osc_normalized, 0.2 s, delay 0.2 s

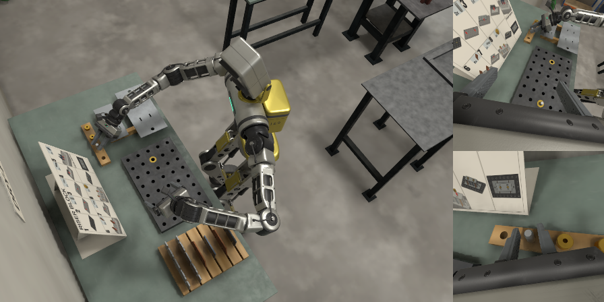R 690 -62 20, 62 50 -60, 62 -78 -1, 32. L 452 331 257, 40 -67 -63, -86 -52 0, 110. Base. Camera 514 955 1658, -21 -47 -86, -97 22 12

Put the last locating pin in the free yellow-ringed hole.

[-0.005, 0.000, -0.001, -0.012, -0.003, 0.000, 1.00, 0.000, 0.000, 0.000, 0.000, 0.000, 0.000, -1.00, 0.000, 0.000, 0.000]
